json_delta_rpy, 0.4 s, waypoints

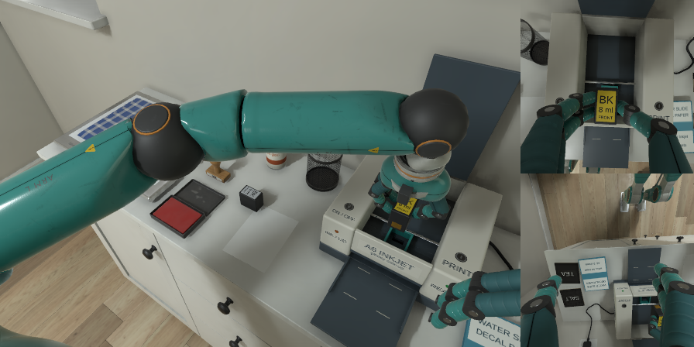R 400 -320 1073, 0 0 -100, 0 100 0, 126, tips 0 -75 146, 12 74 147, -12 74 147. L 602 -163 973, 34 0 -94, 0 -100 0, 24, tips 0 19 145, 12 -22 146, -12 -22 146. Camera 179 -197 1422, 56 44 -70, 58 -81 -5

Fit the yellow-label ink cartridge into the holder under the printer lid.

{"right": {"position": {"x": -0.1, "y": -0.3, "z": 0.0}}, "left": {"position": {"x": 1.3, "y": -8.2, "z": -27.3}, "rotation": {"roll": -0.1, "pitch": -0.2, "yaw": 0.0}, "grip": 0.07, "thumb": {"thumb_x": 0.0, "thumb_y": -22.9, "thumb_z": -10.4}, "index": {"index_x": 0.0, "index_y": 18.8, "index_z": -6.9}, "middle": {"middle_x": 0.0, "middle_y": 18.8, "middle_z": -6.9}}}
